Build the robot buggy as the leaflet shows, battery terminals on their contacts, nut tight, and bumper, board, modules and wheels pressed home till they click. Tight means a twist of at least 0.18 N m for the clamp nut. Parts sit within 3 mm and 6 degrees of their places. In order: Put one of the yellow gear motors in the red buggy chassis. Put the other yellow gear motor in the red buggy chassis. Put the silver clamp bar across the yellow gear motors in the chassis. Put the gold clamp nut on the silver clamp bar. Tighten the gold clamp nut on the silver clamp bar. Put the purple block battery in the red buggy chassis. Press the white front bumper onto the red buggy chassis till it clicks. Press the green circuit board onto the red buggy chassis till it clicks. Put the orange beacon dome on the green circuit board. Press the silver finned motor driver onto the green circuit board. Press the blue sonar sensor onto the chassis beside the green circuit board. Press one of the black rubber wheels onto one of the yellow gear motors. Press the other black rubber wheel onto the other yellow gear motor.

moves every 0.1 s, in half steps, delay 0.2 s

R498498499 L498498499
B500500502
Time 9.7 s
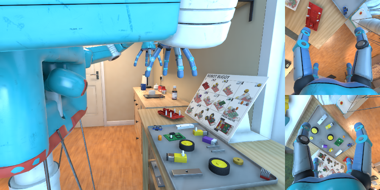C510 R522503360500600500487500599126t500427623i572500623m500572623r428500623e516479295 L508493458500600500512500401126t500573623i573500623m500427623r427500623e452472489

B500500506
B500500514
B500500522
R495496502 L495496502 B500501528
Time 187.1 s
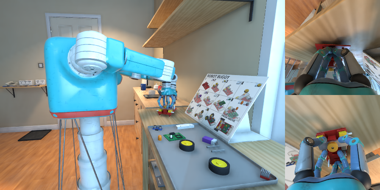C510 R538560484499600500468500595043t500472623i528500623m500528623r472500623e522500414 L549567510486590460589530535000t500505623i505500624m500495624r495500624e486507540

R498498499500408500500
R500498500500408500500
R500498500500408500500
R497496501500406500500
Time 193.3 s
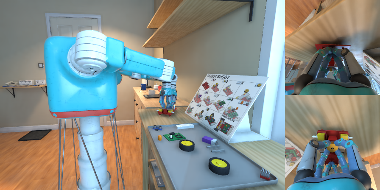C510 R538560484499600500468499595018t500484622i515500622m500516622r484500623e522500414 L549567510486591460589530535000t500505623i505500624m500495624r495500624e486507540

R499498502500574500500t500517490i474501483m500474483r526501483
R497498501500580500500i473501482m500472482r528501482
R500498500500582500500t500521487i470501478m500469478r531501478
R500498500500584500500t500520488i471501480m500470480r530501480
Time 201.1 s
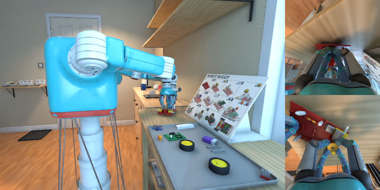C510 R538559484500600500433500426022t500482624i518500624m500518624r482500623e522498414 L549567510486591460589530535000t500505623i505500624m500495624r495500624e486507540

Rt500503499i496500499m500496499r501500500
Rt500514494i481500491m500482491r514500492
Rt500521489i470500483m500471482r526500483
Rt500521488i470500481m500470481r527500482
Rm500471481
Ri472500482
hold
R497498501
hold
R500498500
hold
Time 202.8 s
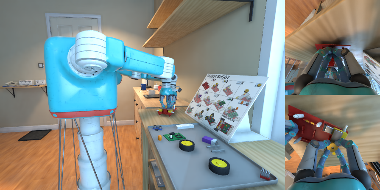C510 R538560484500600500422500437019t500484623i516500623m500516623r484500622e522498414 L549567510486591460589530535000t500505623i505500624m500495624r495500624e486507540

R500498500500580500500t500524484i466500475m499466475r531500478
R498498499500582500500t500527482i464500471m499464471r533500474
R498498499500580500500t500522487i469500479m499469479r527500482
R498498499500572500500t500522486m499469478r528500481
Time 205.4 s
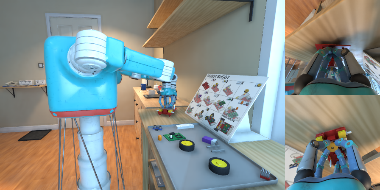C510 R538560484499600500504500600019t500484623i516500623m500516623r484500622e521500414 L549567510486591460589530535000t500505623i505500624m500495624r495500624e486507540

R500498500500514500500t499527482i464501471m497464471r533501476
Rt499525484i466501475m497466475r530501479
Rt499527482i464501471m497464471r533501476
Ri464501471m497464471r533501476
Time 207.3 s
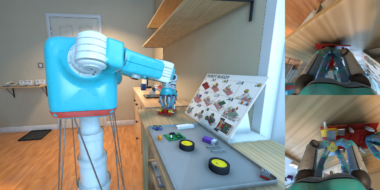C510 R538560484500600500598500518019t500484623i516500623m500516623r484500623e521502414 L549567510486591460589530535000t500505623i505500624m500495624r495500624e486507540

R499498502500514500500t499523486i469501478m496469478r528502481
Rt499525484i467501475m496466474r531501478
Rt499527481i464501471m496463470r534501474
Rt499527481i464501471m496463470r534501474
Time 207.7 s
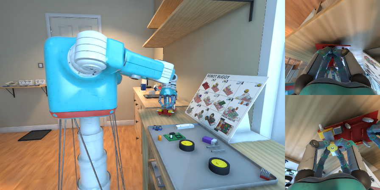C510 R538560484500600500600500504019t500484623i516500623m500516623r484500623e521502414 L549567510486591460589530535000t500505623i505500624m500495624r495500624e486507540

Rt499527481i465501472m496464471r534501474
Rt499527481i465501472m496464471r534501474
Rt499521487i471501481m498471480r527501482
R500496500t500508496i489500495m499489495r510500495
Rt500499500i501500500m500501500r499500500
Rt500498500i502500500m500502500r498500500
Rt500497500i503500500m500503500r497500500
Rt500496500i503500500m500504500r497500500
Rt500489500i510500500m500512500r489500500
Rt500491500m500513500r491500500
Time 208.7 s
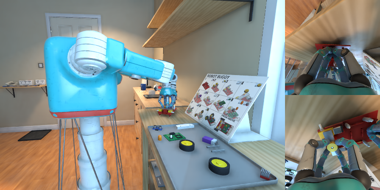C510 R538560484500600500600500504025t500480623i519500623m500519623r480500623e521502414 L549567510486590460589530535000t500505623i505500624m500495624r495500624e486507540

Rt500494500m500513499
Rm500509499
Rm500502500
R497496501m500498501
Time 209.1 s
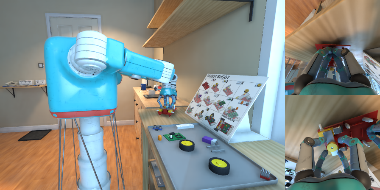C510 R538560484500600500600500504047t500471623i528500623m500532622r472500623e521502414 L549567510486590460589530535000t500505623i505500624m500495624r495500624e486507540

R497494501m500496501
hold
R501496498
hold
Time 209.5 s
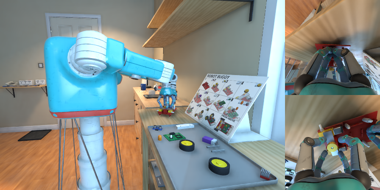C510 R537560485500600500600500505045t500471623i528500623m500530623r472500623e521502414 L549567510486590460589530535000t500505623i505500624m500495624r495500624e486507540

hold
hold
R498496499500484500500
R497496501500466500500
R499496502500448500500
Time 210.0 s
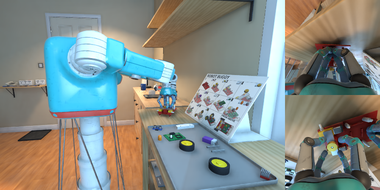C510 R538560484500600500600500506044t500471623i528500623m500529623r472500623e521502414 L549567510486590460589530535000t500505623i505500624m500495624r495500624e486507540

R500496500501434498500
R499496497501420498500
R499498497500412500500
R500498500499408502500e500490504
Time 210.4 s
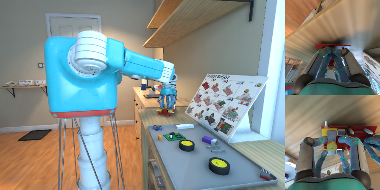C510 R538559484500600501588500548044t500471623i528500623m500529623r472500623e522502413 L549567510486590460589530535000t500505623i505500624m500495624r495500624e486507540

R499496502500408500500
R500496500500408500500
R498496499500408500500
R497496501500408500500
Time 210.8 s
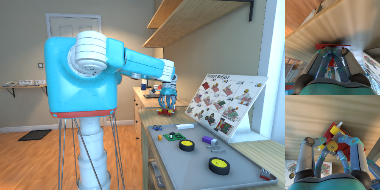C510 R538559484499600500537500593044t500471623i528500623m500529623r472500623e522500414 L549567510486590460589530535000t500505623i505500624m500495624r495500624e486507540

R497496501500406500500
R497496501500406500500
R498496499500408500500e500490500
R500496500500410500500
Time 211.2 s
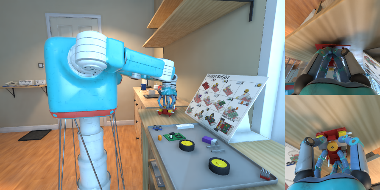C510 R538559484499600500467500594044t500471623i528500623m500529623r472500623e522500414 L549567510486590460589530535000t500505623i505500624m500495624r495500624e486507540

R500496500500408500500
R498498499500406500500
R500498500501408498500
R500498500500408500500
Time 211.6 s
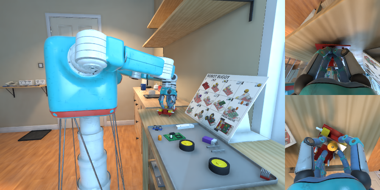C510 R538559484499600499414500551044t500471623i528500623m500529623r472500623e521499414 L549567510486590460589530535000t500505623i505500624m500495624r495500624e486507540

R498498499500408500500
R498496499500408500500e503492499
R501498498500410500500
R500496500500420500500
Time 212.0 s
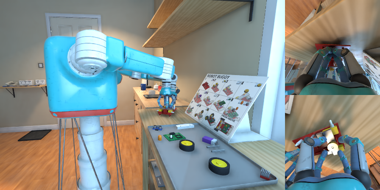C510 R538560484500600499401500484044t500471623i528500623m500529623r472500623e522498414 L549567510486590460589530535000t500505623i505500624m500495624r495500624e486507540

R498496499500432500500
R498496499500452500500
R500496500500468500500
hold
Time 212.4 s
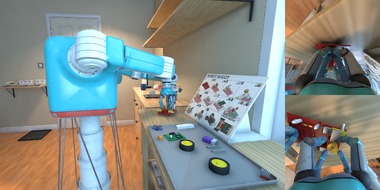C510 R538559484500600499425500433044t500471623i528500623m500529623r472500623e522498414 L549567510486590460589530535000t500505623i505500624m500495624r495500624e486507540

R497496501500496500500
hold
hold
R500498500t500505500i496500500m500495500r504500500
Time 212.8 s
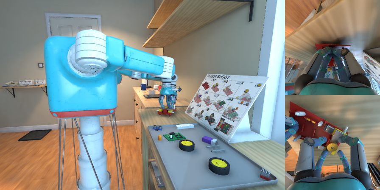C510 R538559484500600499433499426044t500471623i528500623m500529623r472500623e522498414 L549567510486590460589530535000t500505623i505500624m500495624r495500624e486507540

Ri495500500r505500500
Rt500505500i495500500m500495500
Rt500505500i495500500m500495500r505500500
Rt500505500i495500500m500495500r505500500
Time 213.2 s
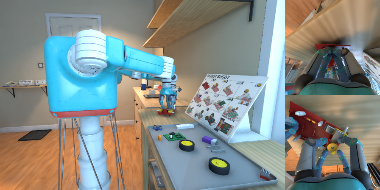C510 R538560484500600499432499426035t500476623i525500623m500525623r475500623e522498414 L549567510486590460589530535000t500505623i505500624m500495624r495500624e486507540

Rt500505500i495500500m500495500r505500500
Rt500505500i495500500m500494500r505500500
Rt500505500i495500500m500494500r505500500
Rt500505500i495500500m500494500r505500500
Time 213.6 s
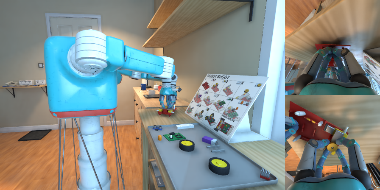C510 R538560484500600499432499426025t500482623i520500623m500520623r480500623e522498414 L549567510486590460589530535000t500505623i505500624m500495624r495500624e486507540

Rt500500499i494500500m500499500r501500500
Rt500507497i491500496m500490495r509500496
Rt500518490i477500486m500475485r523500486
Rt500526483i466500473m500465473r535500474
Rt500527481i465500471m500463471r536500472
Ri466500472
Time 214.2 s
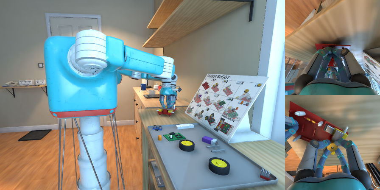C510 R538560484500600499432499426019t500484623i516500623m500517623r483500623e522498414 L549567510486590460589530535000t500505623i505500624m500495624r495500624e486507540

Rt500526482i466500473m500464472
hold
hold
hold
R498498499
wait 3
R498498499500514500500
R498498499500530500500
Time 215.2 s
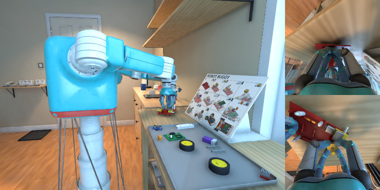C510 R538560484500600499432499426018t500485623i515500623m500516623r483500622e522498414 L549567510486590460589530535000t500505623i505500624m500495624r495500624e486507540

R497498501500546500500
R497498501500560500500
R498496499501572498500e503496499
R500496500501580498500
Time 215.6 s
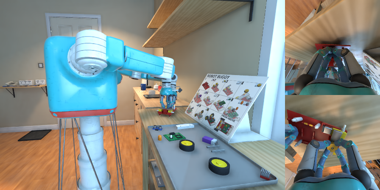C510 R538560484500600499415499447018t500485623i515500623m500516623r483500622e521499414 L549567510486590460589530535000t500505623i505500624m500495624r495500624e486507540

R500496500500582500500
R498496499500580500500
R500496500500572500500
R500498500500560500500
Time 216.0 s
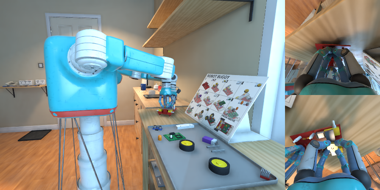C510 R538560484500600499400500504018t500485623i515500623m500516623r483500622e522499414 L549567510486591460589530535000t500505623i505500624m500495624r495500624e486507540

R500498500500542500500
R499496502500528500500
R499496502500514500500
hold
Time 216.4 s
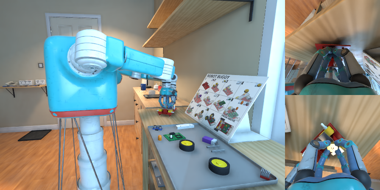C510 R538560484500600499409500543018t500485623i515500623m500516623r484500622e521499414 L549567510486591460589530535000t500505623i505500624m500495624r495500624e486507540

hold
R500496500500514500500
R500496500500530500500
R499498502500546500500e502496501
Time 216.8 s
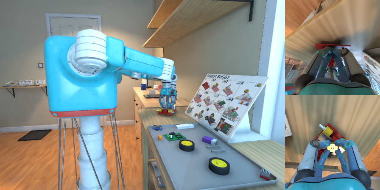C510 R538560484500600499412500548018t500485623i515500623m500516623r484500622e521499414 L549567510486591460589530535000t500505623i505500624m500495624r495500624e486507540

R499498502500560500500
R499496502500572500500
R500496500500578500500
R500496500500582500500
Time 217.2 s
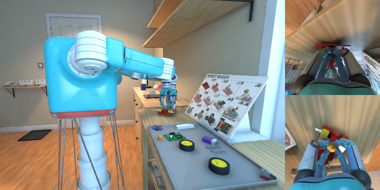C510 R538560484499600500437500578018t500485623i515500623m500516623r484500622e522499414 L549567510486591460589530535000t500505623i505500624m500495624r495500624e486507540

R500498500500582500500
R499498502500572500500
R499496502500558500500e498496504
R499496502500542500500
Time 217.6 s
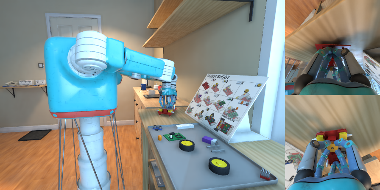C510 R538560484499600500492500600018t500485623i515500623m500516623r484500622e522501414 L549567510486591460589530535000t500505623i505500624m500495624r495500624e486507540

R502496501501528498500
R500496500500514500500
R500496500500506500500
hold
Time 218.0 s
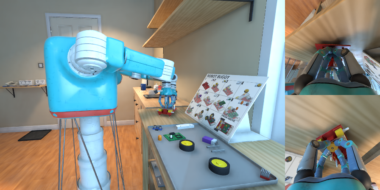C510 R537560484499600501520500598018t500485623i515500623m500516623r484500622e522500414 L549567510486591460589529535000t500505623i505500624m500495624r495500624e486507540

Rm499464472
Rm499464472
Rm499464472
R500496500498502499500m499464472
R500496500498514499500m499464472
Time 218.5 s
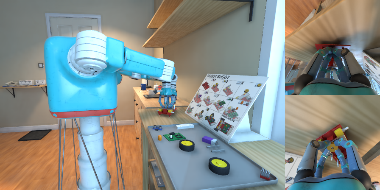C510 R537560484499600501522500598018t500485623i515500623m500516623r484500622e522500414 L550567510486591460589529535000t500505623i505500624m500495624r495500624e486507540

R499496502500530500500m499464472
R500496500500546500500m499464472
R500496500500560500500i466500472m499464472
R500498500500574500500m498464472
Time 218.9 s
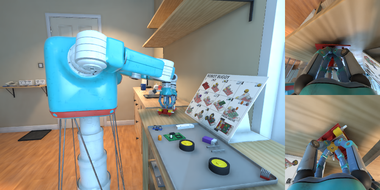C510 R537560484499600500541500591018t500485623i515500623m500516623r484500622e521501414 L550567510486591460589529535000t500505623i505500624m500495624r495500624e486507540

R500498500500582500500m498464472
R500496500500584500500m498464472e501500498 L496504500
R501496498498580499500m498464472
R501496498498572499500m498464472
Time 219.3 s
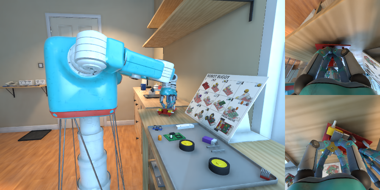C510 R537560485499600501585500553018t500485623i515500622m500516623r484500622e521501414 L550567510486591460589529535000t500505623i505500624m500494624r495500624e486507540

R501498498500562500500m498464471
R502498496501546498500m498464472
R504498497499532497500m498464472
R504498497498518499500m498464472
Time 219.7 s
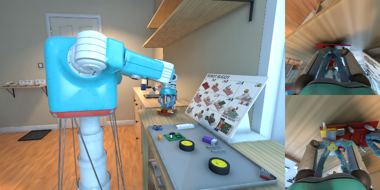C510 R537560485500600501599500513018t500485623i516500623m500516623r484500622e521502414 L550567510486590460589529535000t500505623i505500624m500494624r495500624e486507540

Rm498464472
Rm498464472
Rm498464472
Rm498464472
Rm498464472
Rm498464472
R504496497500502500500m498464472
R504496495500500500500m498464472
R506496496498498499500m498464472
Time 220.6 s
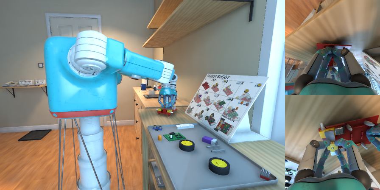C510 R537560485500600501600500507018t500485623i516500623m500516623r484500622e521502414 L550567510486590460589529535000t500505623i505500624m500494624r495500624e486507540

R504496497498498499500m498464472
Rm498464472
R504496497t499525483m498464472
Rm498464472r534501473
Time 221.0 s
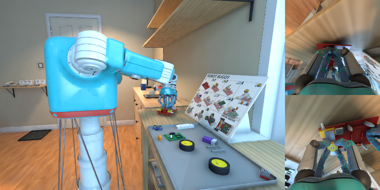C510 R537560485499600500600501510018t500485623i516500623m500516623r484500622e521502414 L550567510486590460589529535000t500505623i505500624m500494624r495500624e486507540

Ri465501472m498464472
Ri465501472m498464472
Ri465501472m498464472 L495500502
Ri465501472m498464472 L495496502
R503496499501502498500i465501472m498464472 L495488502
Ri466501472m498464472 L497480501
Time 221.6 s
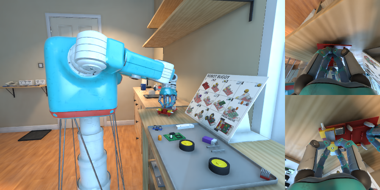C510 R537560485499600500600501509018t500485623i515500623m500516623r484500622e521502414 L549566511486591460589530535000t500505623i505500624m500494624r495500624e486507540

Ri466501472m498464472r535501473 L496474503
Ri465501472m498464472r534501474 L496474507
R498496499i466501472m498464472r534501474 L498472508
Ri466501472m498464472r534501474 L498472508
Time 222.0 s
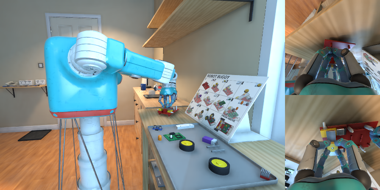C510 R538560485500600501600500509018t500485623i515500623m500516623r484500622e521502414 L549562512485591460589530535000t500505623i505500624m500495624r495500624e486505541

Ri466501472m498464471r534501473 L497474505
Ri466501472m498464471r534501473 L497480505
Ri466501472m498464472r534501474 L498484504
Ri466501472m498464472r534501474 L499488502
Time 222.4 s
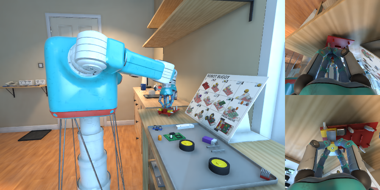C510 R538560484500600501600500509018t500485623i515500623m500516623r484500622e521502414 L549557513485591460589530535000t500505623i505500624m500495624r495500624e485502543

Ri466501472m498464472r534501474
Ri466501472m498464471r534501473
Rt499525483i466501472m498464471r534501473
Rt499525483i466501472m498464472r534501474
Rt499525483i466501472m498464472r534501474 Lt500475480i464500465m500537464r537500465
Rt499525483i466501472m498464472r534501474 L496494503503500499500t500492495i481500486m500520485r520500486
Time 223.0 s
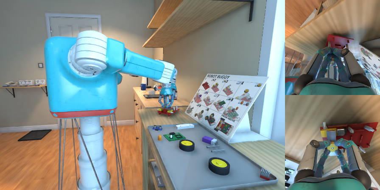C510 R538560484500600501600500509018t500485623i515500622m500516623r484500622e521502414 L549556514485590460589530535000t500505623i505500624m500495624r495500624e485502543

Rt499525483i466501472m498464471r534501473 L496492507508498497500t500530507i520500505m500481505r481500505
Rt499525483i466501472m498464471r534501473 L496488513513496495500t500561502i563500501m500437501r437500501
Rt499525483i466501472m498464472r534501474 L494486517516494494500t500558502i562500501
Rt499525483i466501472m498464472r534501474 L493484519518494495500t500543494i553500495m500447495r446500495
Rt499525483i466501472m498464472r534501474 L492484521521494494500t500520494i526500493
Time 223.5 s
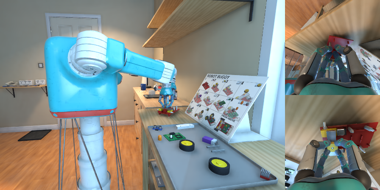C510 R538560484500600501600500509018t500485623i515500622m500516623r484500622e521502414 L549555516488593466589525539064t500543630i534500630m500466631r467500630e483499546

Rt499525483i466501472m498464471r534501474 L492484521521492494500
Rt499525483i466501472m498464471r534501474 L492484521521492494500t500503499
Rt499525483i466501472m498464471r534501474 L494482522521494494500t500501500m500498499
Rt499525483i466501472m498464472r534501474 L492482521521494494500
